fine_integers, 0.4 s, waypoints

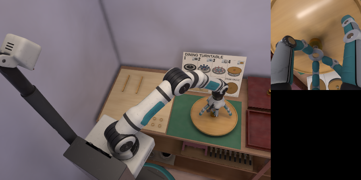R 625 -277 104, 0 0 -100, 90 44 0, 29, tips 0 -24 133, 89 -29 145, 13 18 132, -13 17 133, -94 -31 144. Base. Camera -185 -410 1352, 45 44 -78, 52 -84 -17
62451,-27738,10356,-16620,-26642,-13,2900,0,-2352,13259,8928,-2938,14517,1335,1823,13231,-1271,1721,13271,-9380,-3071,14354,0,0,0

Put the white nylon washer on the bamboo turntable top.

62511,-27570,10342,-16633,-26650,8,1416,0,-1922,12996,8902,-2939,14529,1110,1448,12955,-971,1324,13004,-9441,-3102,14299,-6,-6,0
